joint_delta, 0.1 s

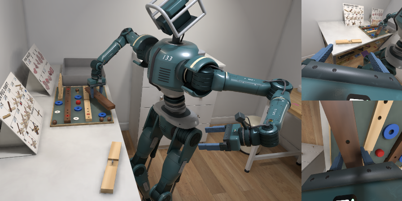R joints 76 108 -112 118 -105 57 -79, 220 -492 73, 0 -1 -100, 100 5 0, 50. L joints 89 136 -101 113 -24 77 -96, 209 426 302, 49 -79 -38, -85 -53 0, 110. Torso joints 462. Base. Camera 838 882 796, -55 -71 -44, -81 58 10

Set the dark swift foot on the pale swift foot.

R511437514538484537555490 B500500500
